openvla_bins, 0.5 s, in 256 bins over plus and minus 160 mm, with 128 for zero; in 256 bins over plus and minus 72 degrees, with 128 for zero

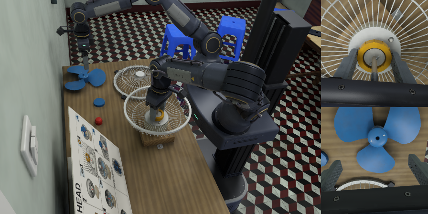R -347 -221 1250, -9 71 70, -28 -69 67, 110. L -12 25 1062, -9 71 70, -55 55 -63, 54. Base. Camera 1678, 9 -71 -70

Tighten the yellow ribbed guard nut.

128 128 128 128 128 128 255 127 128 128 128 128 128 160 128 128 128
